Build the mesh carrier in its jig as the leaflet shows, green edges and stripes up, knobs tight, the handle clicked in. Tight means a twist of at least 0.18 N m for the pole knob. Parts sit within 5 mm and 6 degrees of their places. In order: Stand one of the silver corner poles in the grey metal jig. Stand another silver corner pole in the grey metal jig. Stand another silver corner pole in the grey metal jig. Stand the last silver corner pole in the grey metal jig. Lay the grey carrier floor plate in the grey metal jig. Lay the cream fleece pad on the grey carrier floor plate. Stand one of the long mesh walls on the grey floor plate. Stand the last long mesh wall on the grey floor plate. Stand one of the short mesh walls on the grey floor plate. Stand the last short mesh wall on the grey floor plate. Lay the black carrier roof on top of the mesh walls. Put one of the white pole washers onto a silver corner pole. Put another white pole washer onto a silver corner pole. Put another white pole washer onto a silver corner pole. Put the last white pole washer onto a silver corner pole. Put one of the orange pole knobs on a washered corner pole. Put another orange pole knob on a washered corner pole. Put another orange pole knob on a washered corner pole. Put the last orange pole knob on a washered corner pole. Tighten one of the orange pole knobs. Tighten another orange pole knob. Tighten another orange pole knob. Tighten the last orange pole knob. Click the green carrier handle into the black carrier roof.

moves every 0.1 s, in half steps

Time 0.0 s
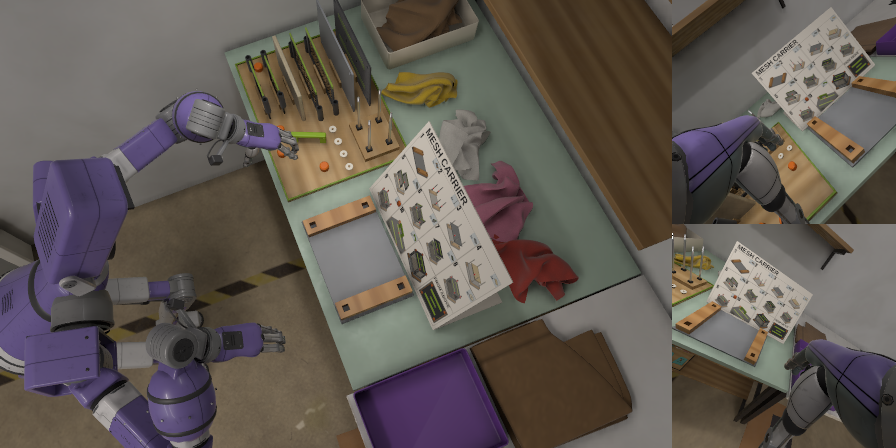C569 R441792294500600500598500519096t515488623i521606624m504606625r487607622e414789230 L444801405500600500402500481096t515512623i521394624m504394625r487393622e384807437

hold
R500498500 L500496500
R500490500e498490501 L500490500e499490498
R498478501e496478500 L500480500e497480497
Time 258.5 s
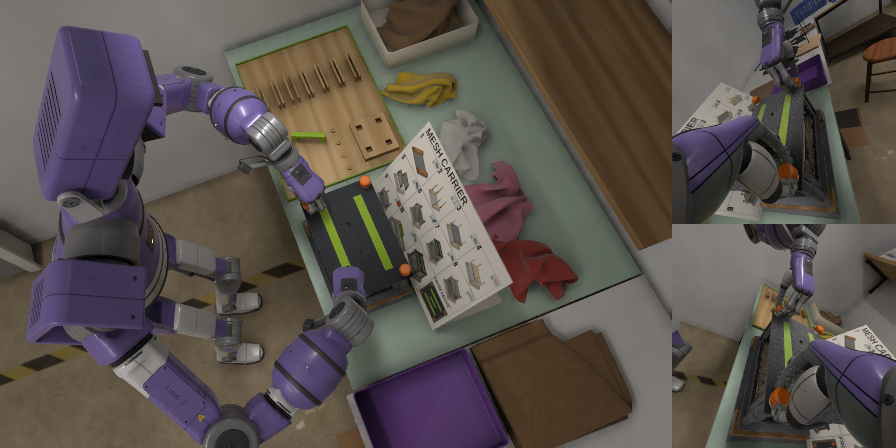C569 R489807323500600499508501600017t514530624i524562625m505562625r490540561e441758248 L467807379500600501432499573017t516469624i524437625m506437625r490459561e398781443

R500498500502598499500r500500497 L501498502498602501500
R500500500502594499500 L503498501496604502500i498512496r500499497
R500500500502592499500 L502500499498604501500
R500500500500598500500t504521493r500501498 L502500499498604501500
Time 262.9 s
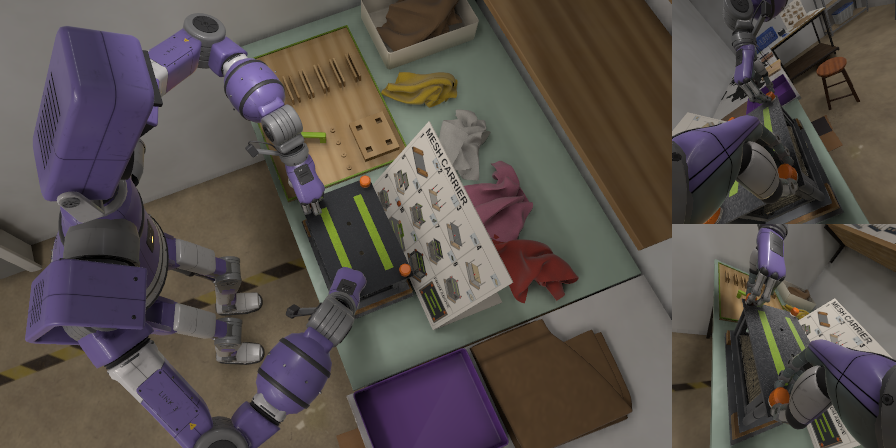C569 R489807323500600499542501591017t515530624i524562626m506562625r490541558e437756243 L467808379500600501462499592017t516470624i523438625m506437625r490459557e411757458

R498500501500592500500r500501498 L503498501498600501500r500499499
R500500500500598500500 L502498499498604501500
R500502500500604500500 L502498499499606503500
R500502500499606498500 L501500497499606503500
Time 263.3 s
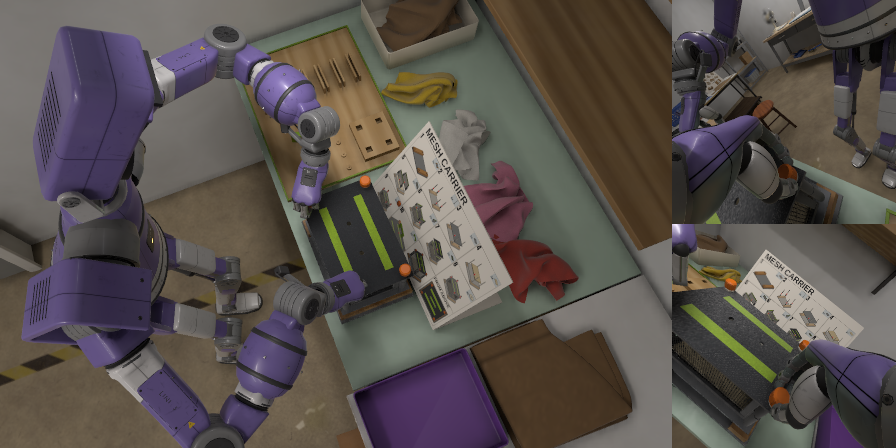C569 R489807323499600500592501540017t515530624i524562626m506562625r490542556e433763244 L467807379500600500536500593017t516469624i523438625m506437625r490458556e423757451

R500502500499610498500 L501500497500608500500
R500502500500610500500e525560587 L500498500500608500500t499478492r499499500
R500502500498602501500t503518495i498490497m500492497r500501500 L500498500501600502500t499482494i499508497m500509497
R498502501496574502500t501507498i499496499m500497499 L501498497501572502500t499493498i500503499m500503499r500499500
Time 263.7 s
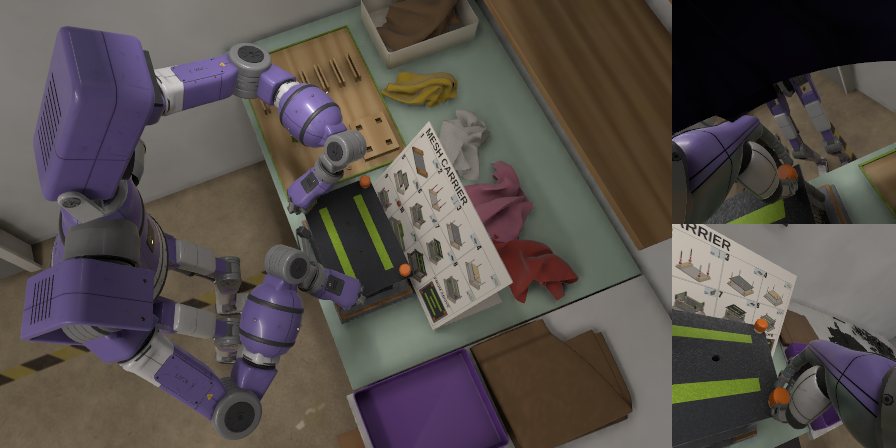C569 R489807323500600502593501464017t515530624i524562626m506562625r490543556e437775261 L467807379499600499590501543017t516470624i524438625m506436625r489457556e438757437

Rt500499500i500501500m500501500r500499500 Lt500501500i500499500m500499500r501501500
R498504501497470499500t500499500r500499500 L499500498502472499500t500501500e488496518
R499504498497420499500t500499500i500502500m500502500 L499500498502422499500t500502500i499498500m500499500
R497500499498396501500t500498500i500502500m500502500e479442407 L500500500500400500500t500502500i500498500m500498500
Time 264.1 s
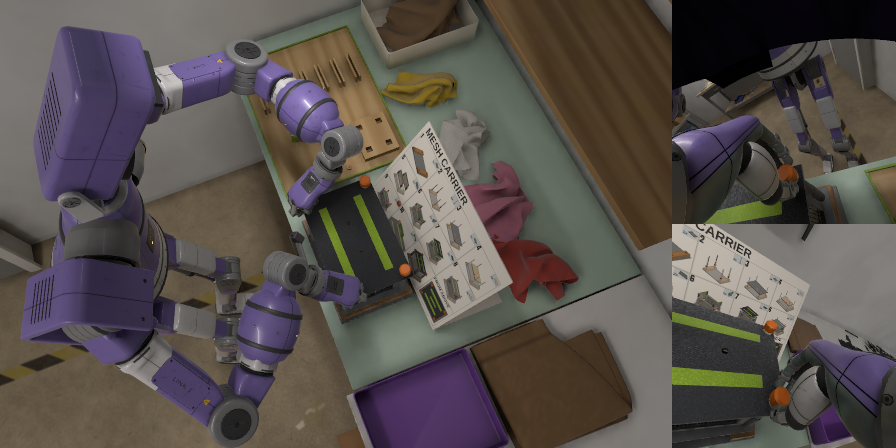C569 R489808323500600500599500485021t515527624i524564626m506563625r490542556e436774258 L467807379500600500579500561022t516472625i524436626m506435626r490458556e436757440

R498498501501390502500t500497500i500504500m500504500 L500500500500396500500t501503500i500496500m500496500
R498498501501390502500t500497500 L498500501500394500500m500497500
R497500499503392501500t500499500i500503500m500503500r500499503 L498500501499394498500
R499500498503398501500r500499505 L501500502497396499500t500501500i500499500r500501503
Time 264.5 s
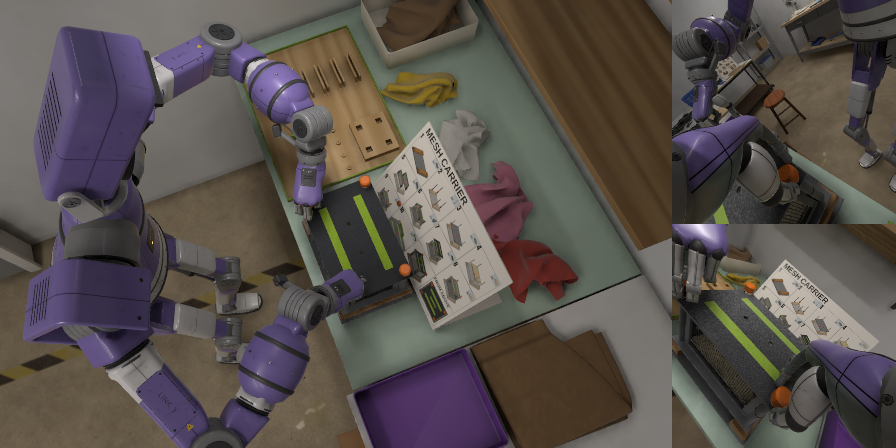C569 R488808323499600499573501569028t515525624i524568626m506567625r490541557e433760243 L467808379500600501502499600028t517475625i524433626m506431626r490458556e420757453

R502498499502404499500r500500507 L500500500497398499500t499500500i500499500r500501505
R504496500502406499500i499500500r500499506 L500500500499400498500r500500507
R503498501503408501500r500499505 L499500498499406498500m501500500r500501506
R502498499503402501500 L499500498499404498500t499500500r500501505
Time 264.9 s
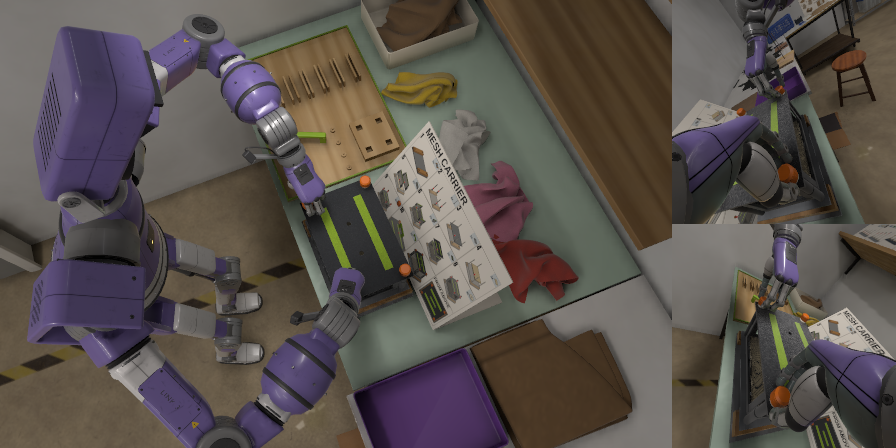C569 R488808323500600499511501599028t515525624i524569626m506568625r490540565e438755243 L467808379499600501435499576029t516475625i524432626m506432626r491459563e410757458

R501500502503394501500r500500502 L499500498499398498500
R501498502501392502500 L500498500499396498500
R501498502500392500500 L503498501501396497500e514572442
R501498502500390500500 L503500501502392499500
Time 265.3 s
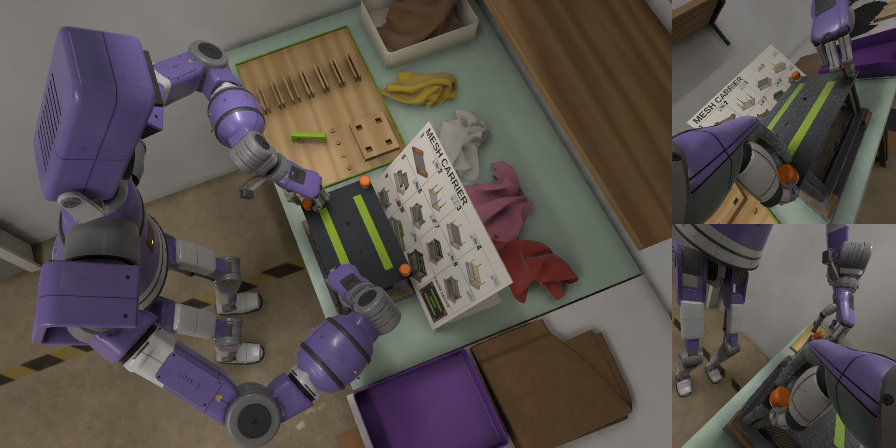C569 R489807323501600501436500577028t515525624i523569626m506568625r490540566e450755258 L467807379500600499400500509029t515475625i524432626m507432626r491460565e408770450

R500500500498396501500t500502500i500497500m500499500 L500500500502398499500t500497500i500502500m500503500
R498500501498422501500t500505500i500494500m500495500e539482564 L497500499502424499500t500494500i500506500m500506500
R500498500498464501500t500505500i500494500 L498500501503464501500
R500498500t500505500i500493499m500495500 Lt500495500i500506500m500506500
